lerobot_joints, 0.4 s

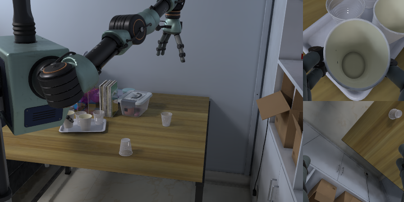R joints 107 -22 9 7 -114 -66, 623 9 564, 0 0 -100, 0 100 0, 126, tips 0 -75 146, 12 74 147, -12 74 147. L joints -9 57 51 -69 28 -148, 433 721 75, 68 12 -73, 17 -98 1, 54, tips 0 39 145, 12 -33 146, -12 -32 146. Torso joints 785. Camera -225 -1078 851, 54 77 -33, 82 -56 2
{"right_j1.pos": 106.7, "right_j2.pos": -22.5, "right_j3.pos": 8.8, "right_j4.pos": 6.9, "right_j5.pos": -114.2, "right_j6.pos": -65.5, "right_grip.pos": 100, "right_thumb_x.pos": 0.0, "right_thumb_y.pos": -74.9, "right_thumb_z.pos": 145.6, "right_index_x.pos": 11.5, "right_index_y.pos": 73.6, "right_index_z.pos": 146.7, "right_middle_x.pos": -11.5, "right_middle_y.pos": 73.6, "right_middle_z.pos": 146.7, "left_j1.pos": -9.4, "left_j2.pos": 56.6, "left_j3.pos": 50.5, "left_j4.pos": -69.2, "left_j5.pos": 28.2, "left_j6.pos": -148.3, "left_grip.pos": 43, "left_thumb_x.pos": 0.0, "left_thumb_y.pos": 39.0, "left_thumb_z.pos": 145.3, "left_index_x.pos": 11.5, "left_index_y.pos": -33.0, "left_index_z.pos": 146.5, "left_middle_x.pos": -11.5, "left_middle_y.pos": -31.7, "left_middle_z.pos": 146.4, "t1.pos": 785.1}

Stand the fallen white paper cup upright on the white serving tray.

{"right_j1.pos": 106.7, "right_j2.pos": -22.5, "right_j3.pos": 8.8, "right_j4.pos": 6.9, "right_j5.pos": -114.2, "right_j6.pos": -65.5, "right_grip.pos": 100, "right_thumb_x.pos": 0.0, "right_thumb_y.pos": -74.9, "right_thumb_z.pos": 145.6, "right_index_x.pos": 11.5, "right_index_y.pos": 73.6, "right_index_z.pos": 146.8, "right_middle_x.pos": -11.5, "right_middle_y.pos": 73.6, "right_middle_z.pos": 146.8, "left_j1.pos": -7.1, "left_j2.pos": 55.0, "left_j3.pos": 48.3, "left_j4.pos": -69.9, "left_j5.pos": 28.6, "left_j6.pos": -150.3, "left_grip.pos": 31, "left_thumb_x.pos": 0.0, "left_thumb_y.pos": 34.4, "left_thumb_z.pos": 145.5, "left_index_x.pos": 11.5, "left_index_y.pos": -29.7, "left_index_z.pos": 146.1, "left_middle_x.pos": -11.5, "left_middle_y.pos": -28.3, "left_middle_z.pos": 145.8, "t1.pos": 785.1}
